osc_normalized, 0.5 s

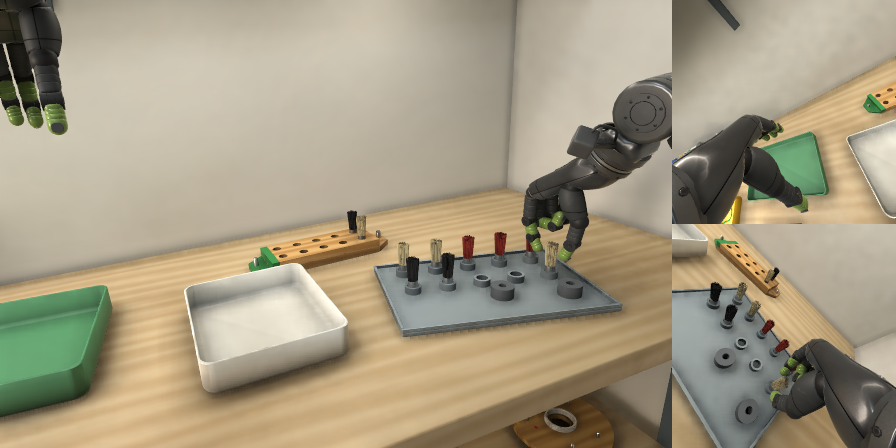R 270 -384 52, 0 0 -100, 96 -29 0, 16, tips 16 25 124, 15 68 125, 6 44 74, -10 40 66, -21 39 59. L 579 109 288, 0 0 -100, -98 21 0, 96, tips 15 12 123, 21 -106 124, 4 -106 125, -13 -107 122, -28 -104 102. Camera 62 254 322, 66 -67 -33, -73 -68 -7

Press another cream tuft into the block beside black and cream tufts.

[0.002, -0.002, -0.001, 0.000, 0.000, 0.000, 0.90, -0.007, 0.052, 0.005, 0.001, -0.055, 0.004, 0.000, 0.000, 0.000, 0.000, 0.000, 0.000, 0.000, 0.000, 0.000, 0.000, 0.000, 0.000, 0.000, 0.000, 0.000, -1.00, 0.000, 0.000, 0.000, 0.000, 0.000, 0.000, 0.000, 0.000, 0.000, 0.000, 0.000, 0.000, 0.000, 0.000, 0.000]
